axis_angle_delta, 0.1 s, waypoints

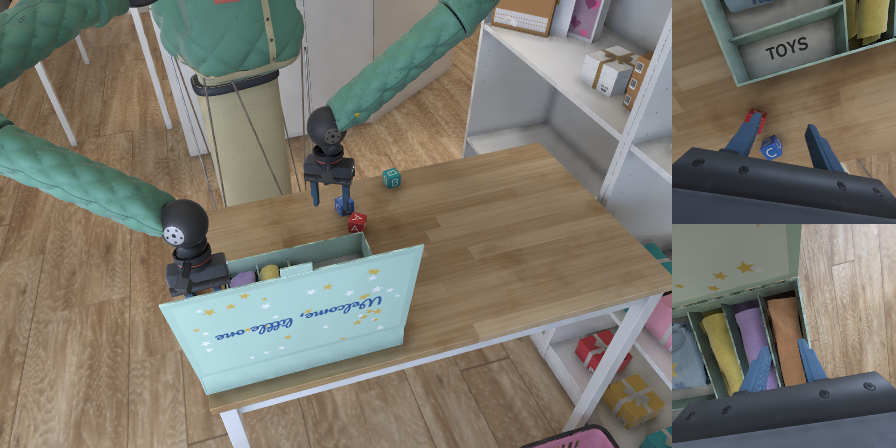R 788 -329 127, 22 -3 -97, -15 -99 0, 38. L 593 23 127, 3 -2 -100, -62 -79 0, 62. Base. Camera 1492 -335 962, -67 28 -68, 42 91 -4

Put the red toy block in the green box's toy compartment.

right position: 0.1 -0.1 -0.1; rotation: -0.78 -0.63 -0.04 0.2
left position: -0.2 1.5 -0.4; rotation: 0.20 0.24 -0.95 1.9
base: 0.0 0.0 0.0
